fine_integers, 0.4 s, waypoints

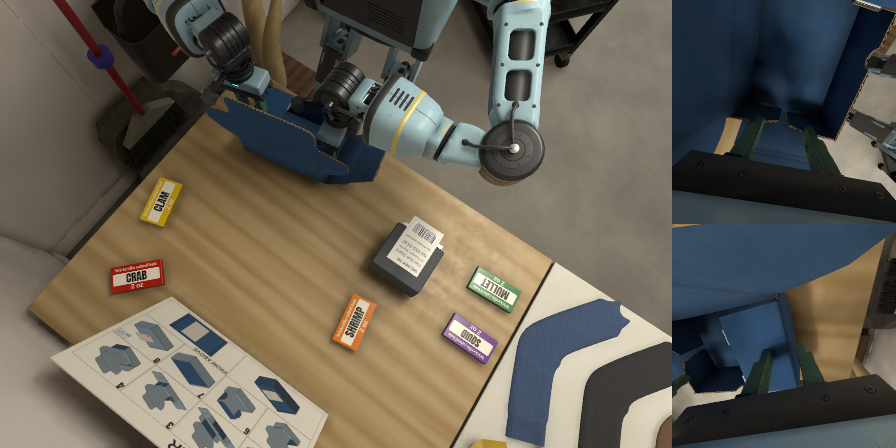R 347 -119 897, -1 13 -99, 9 -99 -13, 34. L 329 85 886, 1 0 -100, -100 -9 -1, 55. Base. Camera 742 265 1766, -27 -10 -96, -48 88 4
34654,-11868,89653,-30058,-1343,71,3378,32929,8530,88567,-23118,21172,-129,5455,0,0,0

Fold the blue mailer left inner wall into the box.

34688,-11307,88423,-31051,-1400,16,3407,32932,8727,87773,-23174,21190,-79,5578,16,1,0
